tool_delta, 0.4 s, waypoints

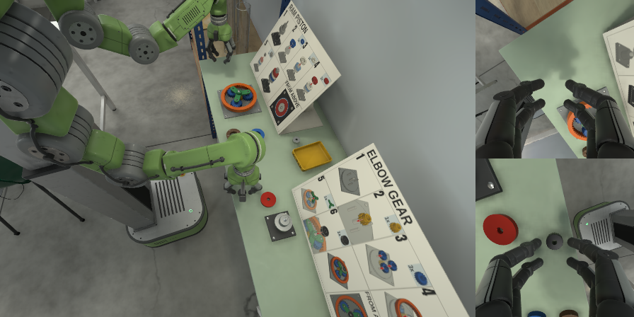R 21 701 267, 0 100 1, -100 0 2, 40, tips 19 -28 147, 18 28 147, -18 28 147, -18 -28 147. L -65 630 826, 0 100 0, 96 0 -28, 32, tips 18 24 147, 18 -24 147, -18 -24 147, -18 23 147. Base. Camera 727, 1 88 47, 100 -1 0

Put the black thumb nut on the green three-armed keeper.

R500500508500501499501t500500500i500500500m500500500r500500500 L500501500501500499501t500501500i500500500m500500500r500500500 B500500500
